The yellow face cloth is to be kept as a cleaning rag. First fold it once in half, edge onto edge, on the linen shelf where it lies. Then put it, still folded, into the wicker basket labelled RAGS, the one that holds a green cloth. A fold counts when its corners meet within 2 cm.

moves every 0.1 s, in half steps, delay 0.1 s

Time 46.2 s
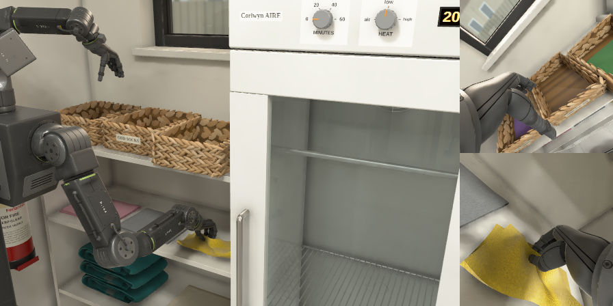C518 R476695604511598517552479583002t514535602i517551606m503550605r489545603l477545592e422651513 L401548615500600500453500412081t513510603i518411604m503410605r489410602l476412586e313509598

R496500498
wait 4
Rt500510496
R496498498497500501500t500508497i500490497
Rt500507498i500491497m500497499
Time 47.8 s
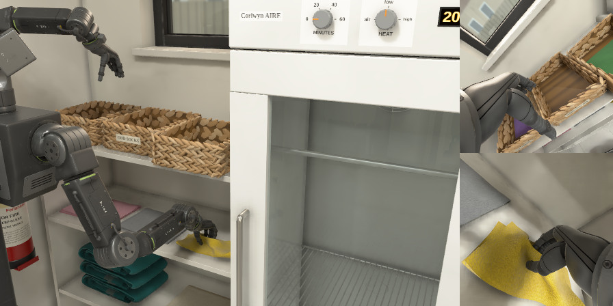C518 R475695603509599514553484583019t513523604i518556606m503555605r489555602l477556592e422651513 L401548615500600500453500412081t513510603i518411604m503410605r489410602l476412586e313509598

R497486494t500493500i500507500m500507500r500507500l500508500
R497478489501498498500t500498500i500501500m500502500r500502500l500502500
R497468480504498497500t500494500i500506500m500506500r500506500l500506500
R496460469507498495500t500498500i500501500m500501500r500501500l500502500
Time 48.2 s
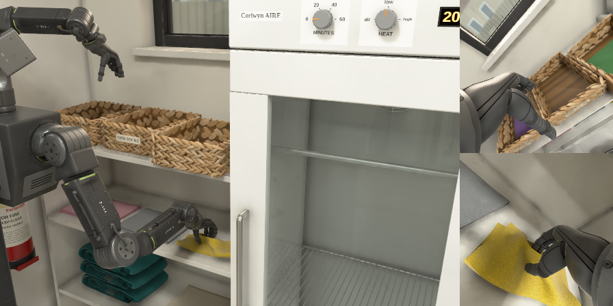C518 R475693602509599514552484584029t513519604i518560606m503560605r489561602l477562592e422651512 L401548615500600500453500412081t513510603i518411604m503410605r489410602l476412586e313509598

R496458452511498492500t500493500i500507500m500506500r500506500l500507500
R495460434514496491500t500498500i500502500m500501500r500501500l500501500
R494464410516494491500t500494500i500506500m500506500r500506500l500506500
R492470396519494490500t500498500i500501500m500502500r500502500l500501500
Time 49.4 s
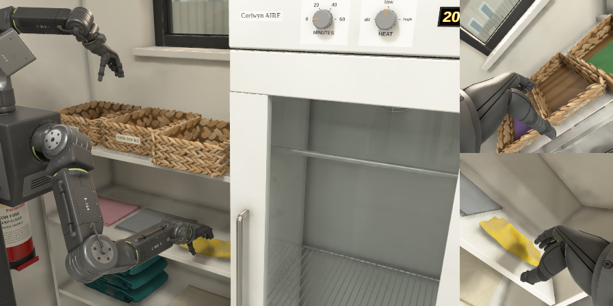C518 R473681572517593533544463582061t512503605i518576606m503576605r489576603l478575592e419635476 L401548615500600500453500412081t513510603i518411604m503410605r489410602l476412586e313509598

hold
R496500512495498502500
R494502528489496503500
R491504554482494508500
R487506575473494513500
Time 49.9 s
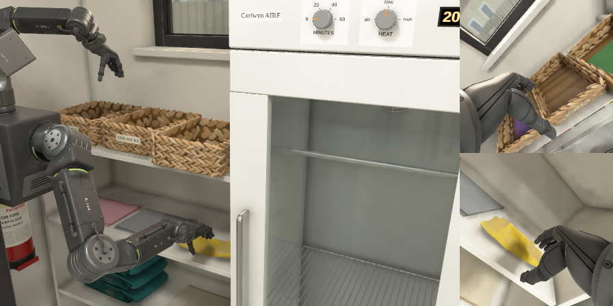C518 R473681573517593532544464582062t512502605i518577606m503576605r489576603l477578591e420636477 L400548615500600500453500412081t513510603i518411604m503410605r489410602l476412586e313509598

R485508592466492516500
R483508602464492517500
R483508607461490518500
R482508606461490518500
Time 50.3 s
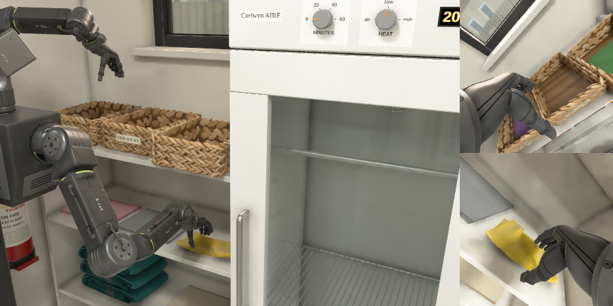C518 R471683585508598517542481589062t512502605i518577606m503576605r489576603l477578591e428641492 L401548615500600500453500412081t513510603i518411604m503410605r489410602l476412586e313509598

R482508604462490516500
R483508600463490514500
R484512589467492511500
R486516572472494510500
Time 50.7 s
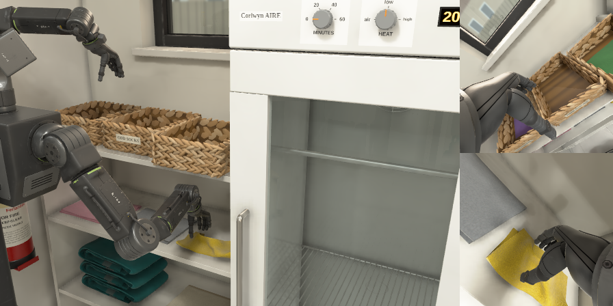C518 R468686603497600494538506592062t512502605i518577606m503576605r489576603l477578591e437643516 L401548615500600500453500412081t513510603i518411604m503410605r489410602l476412586e313509598

R490522549480496507500
R491526529486496506500
R493530512491498504500
R494530506493500501500
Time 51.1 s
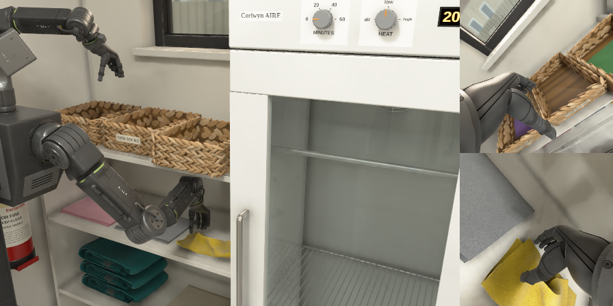C518 R466690614491597477533525591062t512502605i518577606m503576605r489576603l477578591e439642533 L401548616500600500453500412081t513510603i518411604m503410605r489410602l476412586e313509598

R495526502495500502500
R496518503
R495510502498496499500
R492504502498492499500
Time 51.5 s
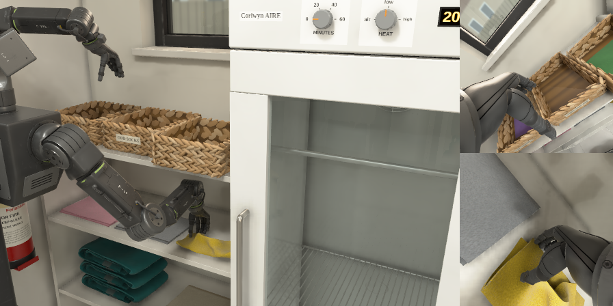C518 R466695615490596473532529590062t512502605i518577606m503576605r489576603l477578591e438642536 L401548615500600500453500412081t513510603i518411604m503410605r489410602l476412586e313509598

R485500503500486500500
R482500504500482500500
R479500500500482500500
R480500496500482500500i500501499
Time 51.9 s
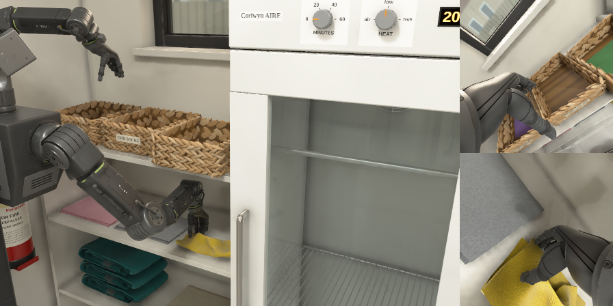C518 R464695616492596472527529592061t512502605i517576606m503576605r489576603l477578591e438642537 L401548615500600500453500412081t513510603i518411604m503410605r489410602l476412586e313509598

R481500492500484500500
R486498492500488500500
R489492494502494501500
R493486496504500500500
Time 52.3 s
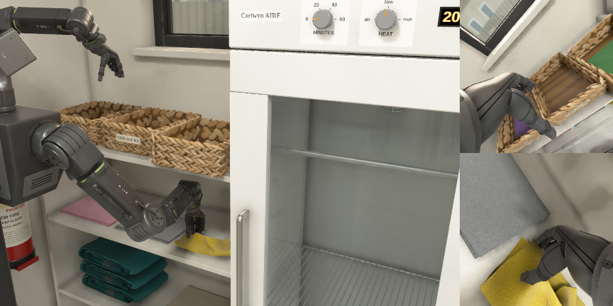C518 R462695615495596472518529594062t512502605i517576605m503576605r489576603l477578591e438642535 L401548615500600500453500412081t513510603i518411604m503410605r489410602l476412586e313509598

R495478497510504499500
R496472495514504496500i500500501
R496472495514504496500
R497476496511504497500
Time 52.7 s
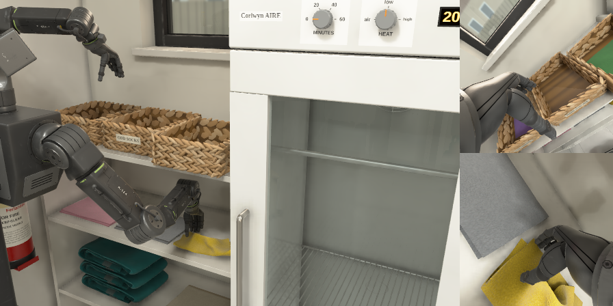C518 R461693615495597475518525595062t512502605i517577605m503576605r489576603l477578591e438643532 L401548615500600500453500412081t513510603i518411604m503410605r489410602l476412586e313509598

R496484498
hold
hold
hold
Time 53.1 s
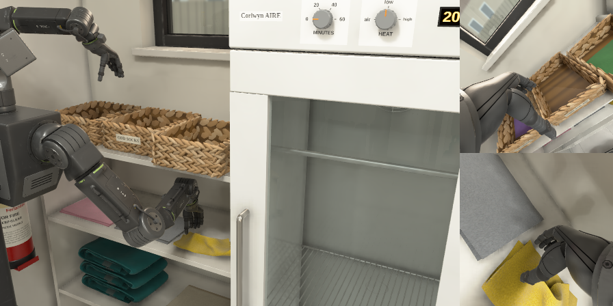C518 R461690615497598481521519596062t512502605i517577606m503576605r489576603l477578591e438643529 L401548615500600500453500412081t513510603i518411604m503410605r489410602l476412586e313509598

hold
hold
R499498497502506501500
R502498496503512499500
R505498496504522500500
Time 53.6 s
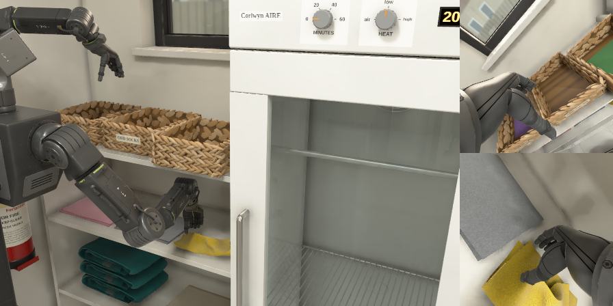C518 R461690615496598481521519596062t512502605i517577606m503576605r489576603l477578591e438643529 L401548615500600500453500412081t513510603i518411604m503410605r489410602l476412586e313509598

R507498495504532500500m501501500r500501500
R510498494505538498500
R510500494505542498500t500499500m500501500l500501500
R511500492506544497500
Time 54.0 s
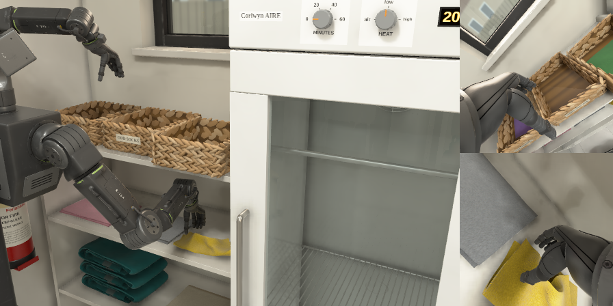C518 R463690614493599485537517591062t512502605i517577606m504577605r489577603l477578591e436645528 L401548615500600500453500412081t513510603i518411604m503410605r489410602l476412586e313509598

R510500494506546497500
R511500492506546497500
R510500494506546497500i500501500
R510498494506546497500
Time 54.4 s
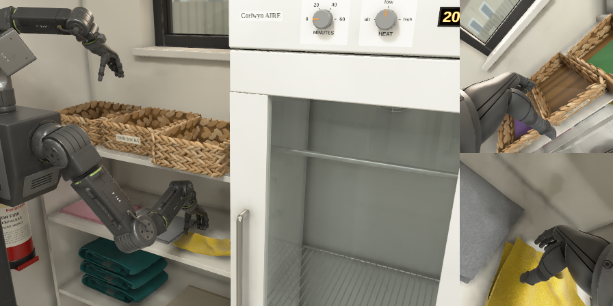C518 R465690613491599490560513579063t512501605i517577606m503577605r489577603l477578591e431647527 L401548615500600500453500412081t513510603i518411604m503410605r489410602l476412586e313509598

R508498493505544496500r500501500
R509500491505544496500
R508500493503544495500m500501500
R510500494503546495500
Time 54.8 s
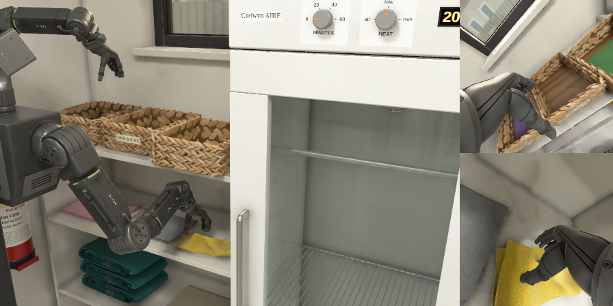C518 R467690613491600496579510561064t512501605i517578606m503577605r489578603l477578591e427650529 L401548615500600500453500412081t513510603i518411604m503410605r489410602l476412586e313509598

R510500494504546493500
R508502493504542493500
R507504495503538495500t500499500l500502499
R505512496502530496500
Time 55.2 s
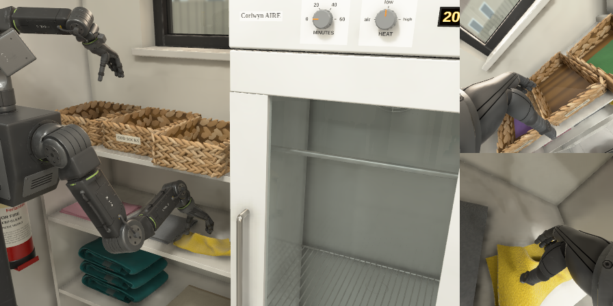C518 R469690612493600501592506538064t512501605i517578606m503578605r489578603l477578591e422652532 L401548615500600500453500412081t513510603i518411604m503410605r489410602l476412586e313509598

R502520496502522496500
R499528497501514498500
R498530499501508498500
R498526499500506500500l499502499
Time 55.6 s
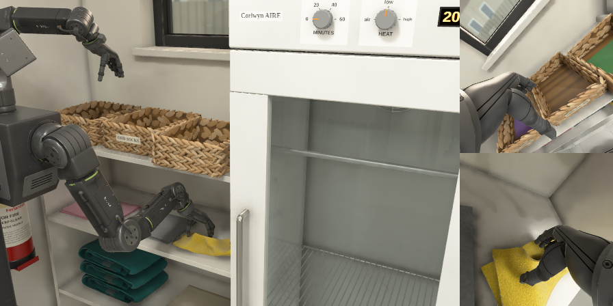C518 R470693611495600503597504524065t512500605i517578606m503578605r489578603l478578591e419652534 L400548615500600500453500412081t513510603i518411604m503410605r489410602l476412586e313509598

R498518499
R498510499
hold
Rt501500500
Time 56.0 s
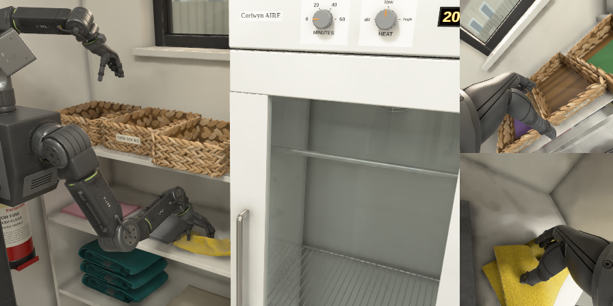C518 R470697611495600503598504521065t512500604i517578606m503578605r489578603l477577591e418653535 L400548615500600500453500412081t513510603i518411604m503410605r489410602l476412586e313509598

hold
Ri500501500
hold
R496500498t501498500i501504499m501503499r500503500l499505498
R495500497
R492502498t501495500i501506499m500506500r500504499l499506498
R492502498t501495500i500505500m500505500
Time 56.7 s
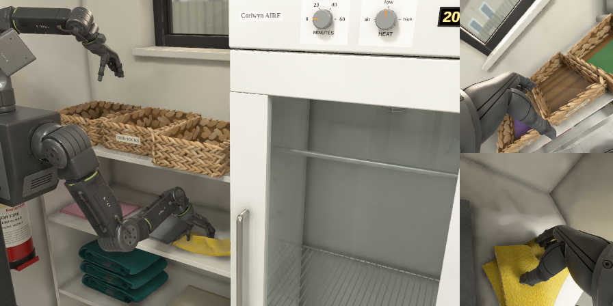C518 R470697611495600503598504521067t512500604i518579605m504579605r489580603l477578590e418653535 L400548615500600500453500412081t513510603i518411604m503410605r489410602l476412586e313509598

R492500498t501493499i500506499m500507500r500504500l500504498
R492502498t501493499i499502500
R492502498t501492498i499502500m500508500r500504500l500503498
R492502498t501493498m500507500
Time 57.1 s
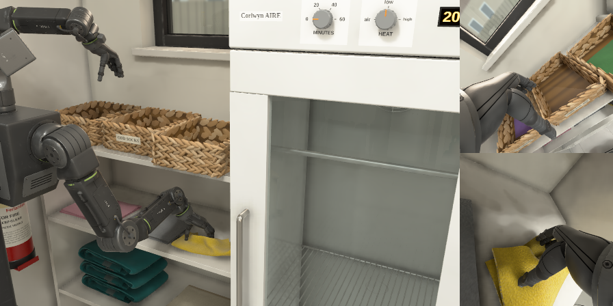C518 R469697611495600503598504521077t513496605i518586604m504584605r489584602l476584588e417653535 L400548615500600500453500412081t513510603i518411604m503410605r489410602l476412586e313509598

R492502498t500495498m499507500
Rl500501500
hold
Rt500499499i500499500
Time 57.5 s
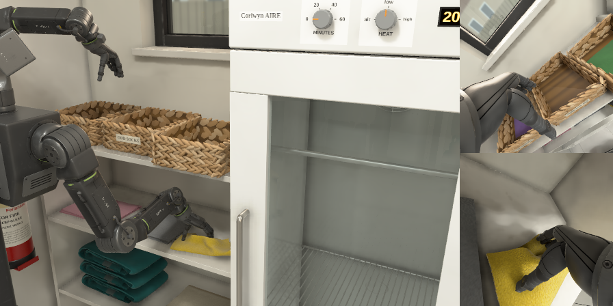C518 R468698611496600503598504521081t514489603i517588605m504589605r489587602l476586586e417653534 L400548615500600500453500412081t513510603i518411604m503410605r489410602l476412586e313509598

Rt500501500m500503500
Rt500502500
R498500499t500504501m500502500
R500494500t500504501m499501500
R500488500t500505502m499500500
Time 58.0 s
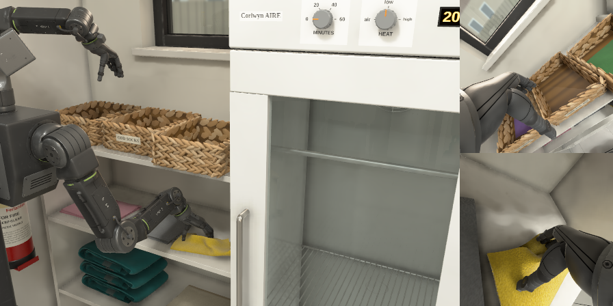C518 R468697611496600503598503521081t513491603i517587605m504590605r489587602l476586587e417653534 L400548615500600500453500412081t513510603i518411604m503410605r489410602l476412586e313509598

R498478499500496500500t500505501m499499500
R496470498500492500500t499503502i500498501m500497500r501498500l500499501
R497470496500484500500t499500501m501496500
R498476495500476500500t499500500i500496500m501498500r500497500l500498501
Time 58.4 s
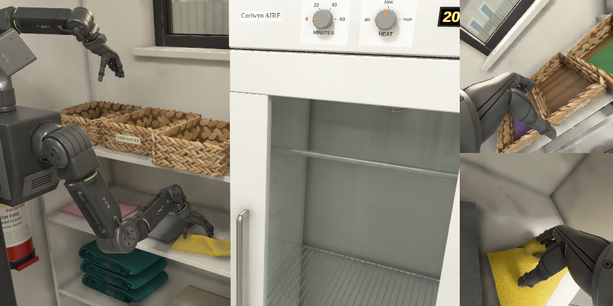C518 R468694611496600503597504524079t513495605i517586605m503588605r489586602l476586587e417653534 L401548615500600500453500412081t513510603i518411604m503410605r489410602l476412586e313509598

R498484495500466500500t500501500i500499500l500498501
R497490494499462502500t500506501i500498500m500499500r500496500l500497502
R498494495499458502500t500499500i500498500m500498500r500498500l500501500
R498494495500458500500t500500499i500495500m500495500r500496500l500497501
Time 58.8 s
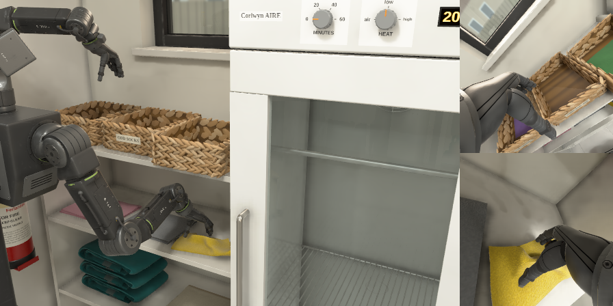C518 R468692610495600501591504542074t512497605i517583605m504586605r489582602l476583588e420652530 L400548615500600500453500412081t513510603i518411604m503410605r489410602l476412586e313509598

R497494494500458500500t500500499m500495500
R497494494500458500500t500502499i500497500m500495500r500496500l500499501
R497494494500460500500t500504500m500495500l500498501
R498494495500462500500t500504501i500498500m500499500r500498500l500497501
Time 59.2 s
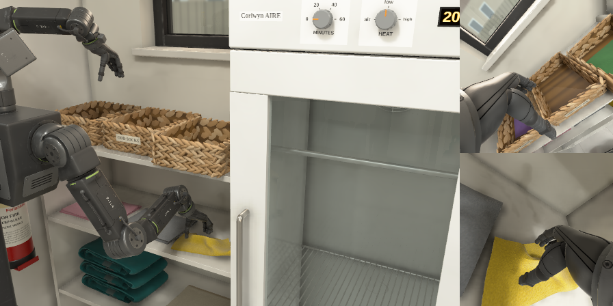C518 R468691609495600499577505563068t513498604i517578605m504580605r489578602l476581589e425651524 L401548615500600500453500412081t513510603i518411604m503410605r489410602l476412586e313509598

R498494495501470503500t500511501i500494500m500498500
R497496496501478503500t500501500i501500500m500499500
R497496496t500505500i500498500m500497500
R496498498500494500500t500497499i500502500m500499500
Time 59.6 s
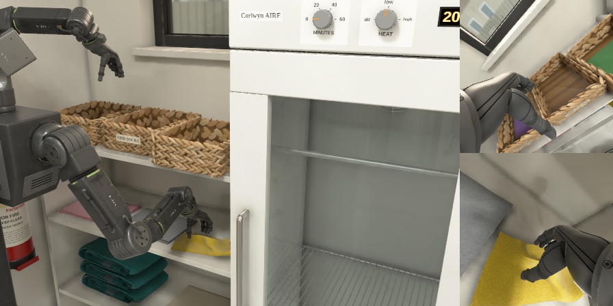C518 R468690608494600499566505575058t513505605i517574605m504578605r489577602l476578590e430648520 L401548615500600500453500412081t513510603i518411604m503410605r489410602l476412586e313509598

Rt500502500i500498500m500499500
R498498499t500497499i500501500l501499501
Ri500501500
hold
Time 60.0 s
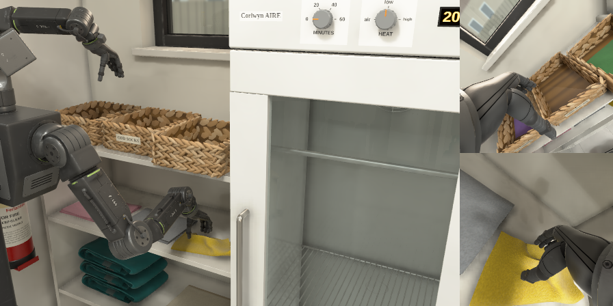C518 R468690608494600498564505577058t513505605i517575606m504576605r489577602l476578590e430648520 L400548615500600500453500412081t513510603i518411604m503410605r489410602l476412586e313509598

R494498499500504500500t500499500l500501500
R488498498501508498500l500501500
R479500498499516497500r500499500
R468500496499526497500
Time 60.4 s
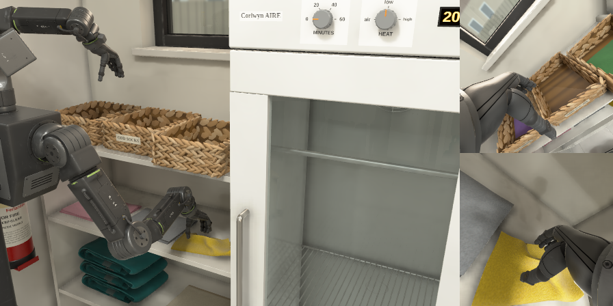C518 R467690608494600499566505575061t512502604i517576606m504576605r489577602l477578591e430648520 L401548615500600500453500412081t513510603i518411604m503410605r489410602l476412586e313509598

R459500496499534497500t500501500i500499500m500499500r500499500l500499500
R453500495499540497500r500499500
R450502496497542496500t500503500r500499500
R450502496497544496500t500508500i500497500m500498500
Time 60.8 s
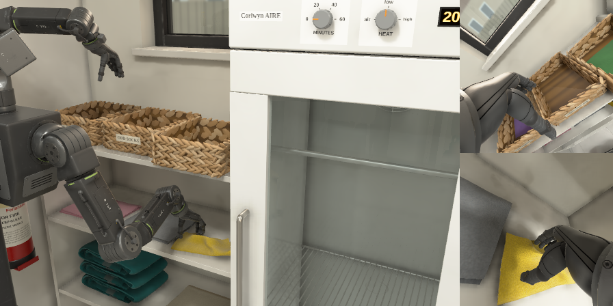C518 R461691608495600499580504560060t513503604i517575606m504576605r489576602l477577591e423652521 L400548615500600500453500412081t513510603i518411604m503410605r489410602l476412586e313509598

R453504495499540497500t500502500i501500500m500499500r500497500l500497501e452516522
R459508496498534499500t500499500i500499500r500499500l500499501
R470516497498524499500i500501500
R480522498497514501500t500498500l500501500
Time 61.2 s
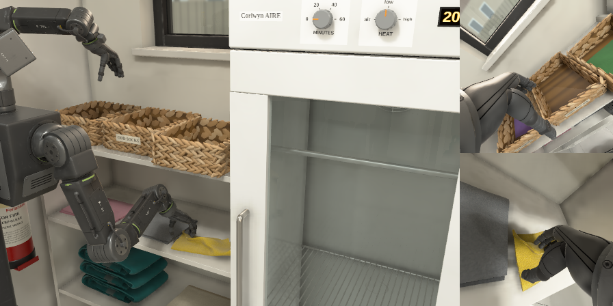C518 R454692607496600499591503542055t513507604i518574606m504575605r489574602l477575591e414655524 L400548615500600500453500412081t513510603i518411604m503410605r489410602l476412586e313509598

R490524497497508501500
R496522498
R498514499499502502500
hold
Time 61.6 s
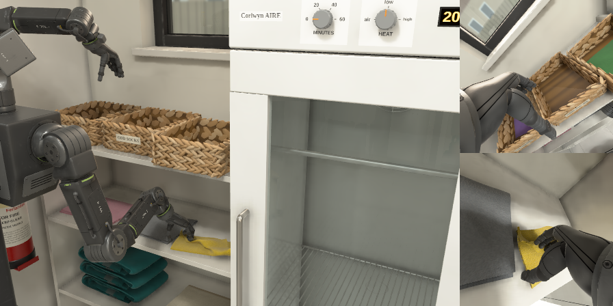C518 R452695607496600498593504536057t512505604i518575606m504575605r489574602l477576591e411656526 L400548615500600500453500412081t513510603i518411604m503410605r489410602l476412586e313509598

hold
Ri500499500
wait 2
R498498499m500499501
R498490499500498500500
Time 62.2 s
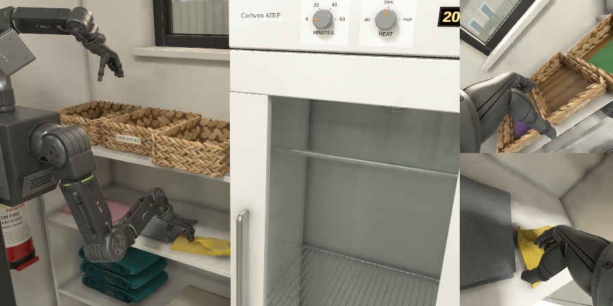C518 R452696607496600498593504535057t512505604i518574605m504575605r489574602l477576591e411656526 L400548615500600500453500412081t513510603i518411604m503410605r489410602l476412586e313509598

R500478500502498496500
R501468498503494495500
R503462495505488491500
R505462491507482488500
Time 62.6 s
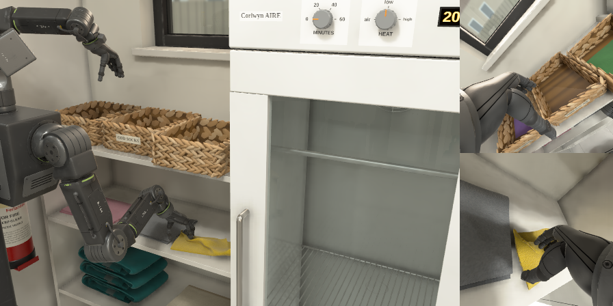C518 R453692607498600499593502537057t512505604i518574605m503574606r489574602l477576591e411656526 L401548615500600500453500412081t513510603i518411604m503410605r489410602l476412586e313509598

R508466486508476486500
R509470482508472486500
R507476483507474488500m500501500
R505482487505480491500
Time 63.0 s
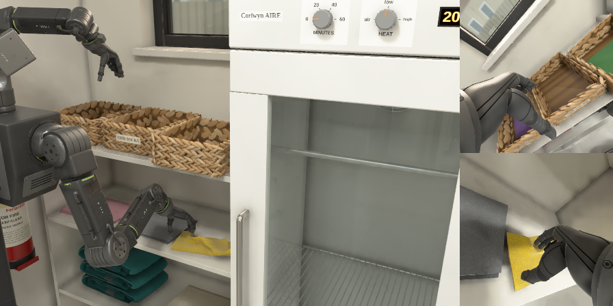C518 R454687605505600503588494548057t512505604i518574605m504574606r489574602l477576591e414655519 L400548615500600500453500412081t513510603i518411604m503410605r489410602l476412586e313509598

R502490492503488495500
hold
hold
hold
